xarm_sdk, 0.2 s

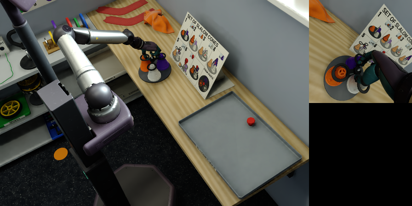R 516 306 118, 0 0 -100, 98 -21 0, 38, tips 15 20 124, 24 73 125, 6 73 125, -10 40 66, -21 39 60. Base. Camera -191 -992 1434, 29 58 -76, 79 -60 -16
arm.set_servo_cartesian([516.5, 305.6, 117.6, -179.9, 0.1, 77.7])
arm.set_gripper_position(334)
arm.move_thumb(15.2, 20.4, 124.0)
arm.move_index(23.9, 73.2, 125.3)
arm.move_middle(6.4, 73.1, 125.2)
arm.move_ring(-10.0, 40.4, 65.6)
arm.move_little(-21.2, 38.8, 59.9)
base.move(0.0, 0.0, 0.0)

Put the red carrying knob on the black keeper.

arm.set_servo_cartesian([516.9, 298.9, 135.9, -180.0, 0.1, 77.8])
arm.move_thumb(15.2, 20.5, 124.0)
arm.move_index(23.8, 73.1, 125.2)
arm.move_middle(6.3, 73.3, 125.2)
arm.move_ring(-10.1, 40.4, 65.5)
arm.move_little(-20.9, 38.8, 59.8)
